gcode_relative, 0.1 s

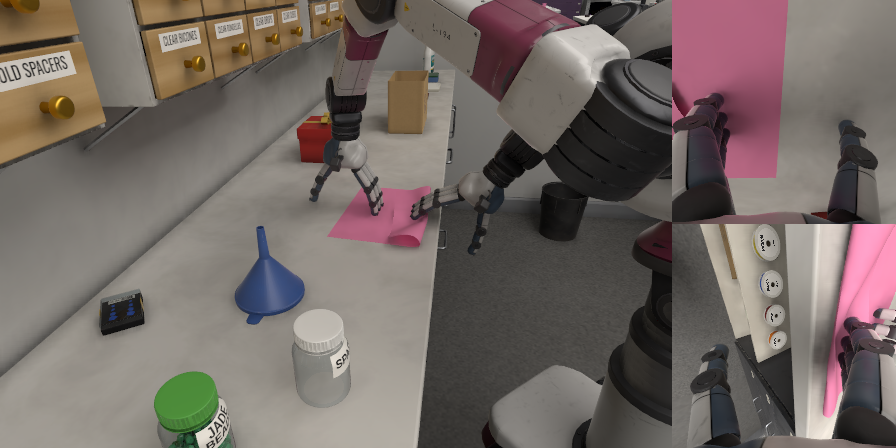R 471 49 852, 41 41 -81, 57 58 58, 126, tips 0 -76 145, 23 74 146, 0 75 147, -23 75 147. L 639 196 900, 4 3 -100, 76 64 5, 126, tips 0 76 145, 23 -74 146, 0 -74 146, -23 -74 147. Camera -140 656 1322, 77 -43 -47, -51 -86 -6

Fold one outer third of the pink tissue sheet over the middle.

T1 G91 G1 X0.7 Y0.8 Z1.6 A0.0 B0.1 C-0.2 S126.1
T2 G91 G1 X-0.9 Y0.7 Z-0.5 A0.0 B0.1 C0.2 S126.1
